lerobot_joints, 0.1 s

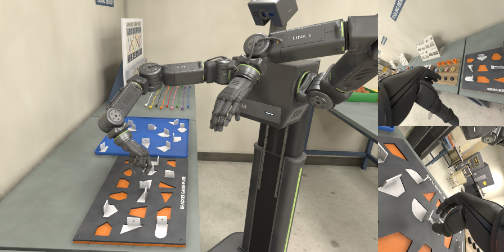R joints 86 40 -109 70 139 -69 -123, 537 -173 73, 19 20 -96, -66 75 3, 20, tips 12 23 105, 20 56 105, 5 55 105, -8 33 55, -18 33 50. L joints 142 40 -121 125 87 -67 83, 460 119 324, 0 0 -100, -100 0 0, 81, tips 13 10 103, 18 -89 104, 3 -90 105, -11 -90 102, -24 -88 86. Torso joints 760. Base. Camera 1023 550 571, -66 -66 -35, -72 69 4
{"right_j1.pos": 86.4, "right_j2.pos": 39.9, "right_j3.pos": -108.5, "right_j4.pos": 70.3, "right_j5.pos": 138.7, "right_j6.pos": -69.5, "right_j7.pos": -122.5, "right_grip.pos": 25, "right_thumb_x.pos": 12.4, "right_thumb_y.pos": 23.2, "right_thumb_z.pos": 104.6, "right_index_x.pos": 19.9, "right_index_y.pos": 55.7, "right_index_z.pos": 105.1, "right_middle_x.pos": 5.4, "right_middle_y.pos": 55.5, "right_middle_z.pos": 105.3, "right_ring_x.pos": -8.1, "right_ring_y.pos": 33.4, "right_ring_z.pos": 55.1, "right_little_x.pos": -18.0, "right_little_y.pos": 33.0, "right_little_z.pos": 49.8, "left_j1.pos": 141.6, "left_j2.pos": 40.4, "left_j3.pos": -120.6, "left_j4.pos": 125.2, "left_j5.pos": 87.1, "left_j6.pos": -66.6, "left_j7.pos": 82.5, "left_grip.pos": 100, "left_thumb_x.pos": 12.6, "left_thumb_y.pos": 10.3, "left_thumb_z.pos": 103.3, "left_index_x.pos": 17.7, "left_index_y.pos": -89.0, "left_index_z.pos": 104.3, "left_middle_x.pos": 3.3, "left_middle_y.pos": -89.5, "left_middle_z.pos": 105.2, "left_ring_x.pos": -10.5, "left_ring_y.pos": -90.1, "left_ring_z.pos": 102.1, "left_little_x.pos": -23.7, "left_little_y.pos": -87.9, "left_little_z.pos": 85.7, "t1.pos": 760.1, "forward.pos": 0.0, "left.pos": 0.0, "turn_left.pos": 0.0}

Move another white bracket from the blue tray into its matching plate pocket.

{"right_j1.pos": 86.4, "right_j2.pos": 40.0, "right_j3.pos": -108.5, "right_j4.pos": 70.5, "right_j5.pos": 138.7, "right_j6.pos": -69.4, "right_j7.pos": -122.5, "right_grip.pos": 24, "right_thumb_x.pos": 12.5, "right_thumb_y.pos": 23.3, "right_thumb_z.pos": 104.6, "right_index_x.pos": 19.8, "right_index_y.pos": 55.8, "right_index_z.pos": 105.1, "right_middle_x.pos": 5.4, "right_middle_y.pos": 55.6, "right_middle_z.pos": 105.3, "right_ring_x.pos": -8.1, "right_ring_y.pos": 33.4, "right_ring_z.pos": 54.5, "right_little_x.pos": -17.8, "right_little_y.pos": 33.1, "right_little_z.pos": 49.3, "left_j1.pos": 141.7, "left_j2.pos": 40.4, "left_j3.pos": -120.5, "left_j4.pos": 125.3, "left_j5.pos": 87.1, "left_j6.pos": -66.6, "left_j7.pos": 82.6, "left_grip.pos": 100, "left_thumb_x.pos": 12.6, "left_thumb_y.pos": 10.3, "left_thumb_z.pos": 103.3, "left_index_x.pos": 17.7, "left_index_y.pos": -89.0, "left_index_z.pos": 104.3, "left_middle_x.pos": 3.3, "left_middle_y.pos": -89.5, "left_middle_z.pos": 105.2, "left_ring_x.pos": -10.5, "left_ring_y.pos": -90.1, "left_ring_z.pos": 102.1, "left_little_x.pos": -23.7, "left_little_y.pos": -87.9, "left_little_z.pos": 85.7, "t1.pos": 760.1, "forward.pos": -3.5, "left.pos": -6.3, "turn_left.pos": -5.7}
